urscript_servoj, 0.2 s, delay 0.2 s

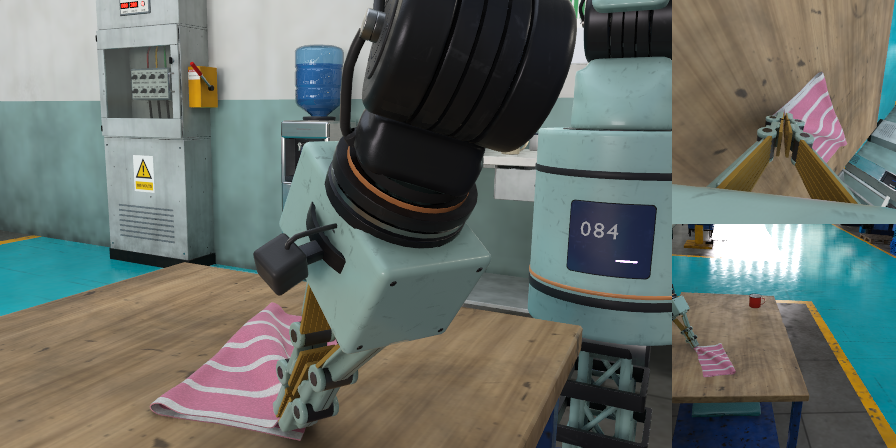R joints 1 61 92 -38 53 60, 773 -176 779, -30 -49 -82, -42 -70 57, 2. Torso joints 149. Camera 1193 96 1026, -86 -48 -18, -49 87 0
servoj([0.0127, 1.0621, 1.6076, -0.6641, 0.9302, 1.0553])
rq_move(252)
set_torso([0.149])

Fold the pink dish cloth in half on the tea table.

servoj([0.0194, 1.0516, 1.6197, -0.6682, 0.9210, 1.0529])
rq_move(216)
